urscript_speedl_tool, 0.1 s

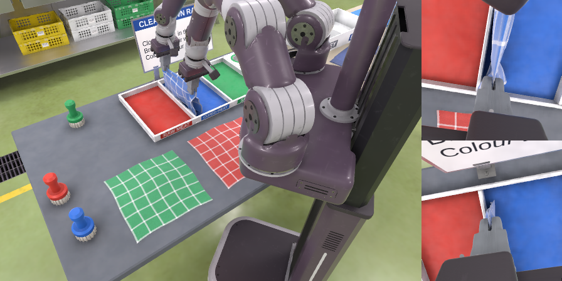R -174 643 1071, -12 98 16, 81 1 58, 3. L -62 643 915, -12 98 16, 81 0 58, 2. Base. Camera 758, 0 70 72, 100 -1 0

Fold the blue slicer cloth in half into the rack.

speedl(in_tool([-0.006, 0.046, 0.024, 0.16, -0.02, 0.04]), a=5) # right
rq_move(245) # right
speedl(in_tool([-0.009, 0.051, 0.013, 0.16, -0.01, 0.03]), a=5) # left
rq_move(245) # left
set_base([0.000, 0.000, 0.00])
